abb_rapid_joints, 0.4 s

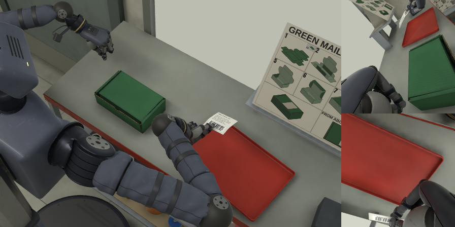R joints 47 72 -70 136 24 -81 -87, 472 -340 158, 91 -37 -19, -16 13 -98, 0, tips 15 38 124, 18 48 125, 6 45 63, -10 43 56, -22 42 51. L joints 54 55 -61 102 99 -52 -40, 515 152 140, 6 -19 -98, -30 93 -20, 0, tips 8 -43 123, 18 -46 124, 6 -43 74, -10 -41 66, -21 -39 59. Torso joints 736. Base. Camera -230 -676 1370, 46 32 -83, 58 -81 1
T_ROB_R: MoveAbsJ [46.8,71.9,-70.2,136.1,23.6,-80.8,-86.9], vmax, fine, tool0;
T_ROB_R: g_MoveTo 0.0;
T_ROB_R: Set_thumb [15.4,38.3,124.0];
T_ROB_R: Set_index [18.2,47.9,124.5];
T_ROB_R: Set_middle [6.4,44.6,62.9];
T_ROB_R: Set_ring [-10.1,43.4,55.5];
T_ROB_R: Set_little [-22.0,41.7,51.0];
T_ROB_L: MoveAbsJ [53.9,54.6,-60.9,102.0,99.2,-51.9,-40.0], vmax, fine, tool0;
T_ROB_L: g_MoveTo 0.0;
T_ROB_L: Set_thumb [7.7,-43.5,123.4];
T_ROB_L: Set_index [17.7,-46.0,123.9];
T_ROB_L: Set_middle [6.2,-43.5,73.8];
T_ROB_L: Set_ring [-9.6,-40.5,65.5];
T_ROB_L: Set_little [-20.9,-39.3,59.3];
Set_torso [735.6];
Set_base [0.0,0.0,0.0];

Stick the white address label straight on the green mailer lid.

T_ROB_R: MoveAbsJ [51.1,53.0,-75.4,136.4,19.8,-99.7,-80.7], vmax, fine, tool0;
T_ROB_R: Set_thumb [19.1,53.5,118.1];
T_ROB_R: Set_index [19.0,40.1,120.6];
T_ROB_R: Set_middle [6.3,44.7,62.9];
T_ROB_R: Set_ring [-10.2,43.7,55.3];
T_ROB_R: Set_little [-21.4,41.0,51.0];
T_ROB_L: MoveAbsJ [53.8,54.6,-60.8,102.0,99.3,-51.9,-40.0], vmax, fine, tool0;
T_ROB_L: Set_thumb [14.9,-42.9,124.1];
T_ROB_L: Set_index [16.8,-50.9,124.9];
T_ROB_L: Set_middle [6.3,-43.2,73.4];
T_ROB_L: Set_ring [-9.6,-40.5,65.4];
T_ROB_L: Set_little [-21.1,-39.4,59.1];
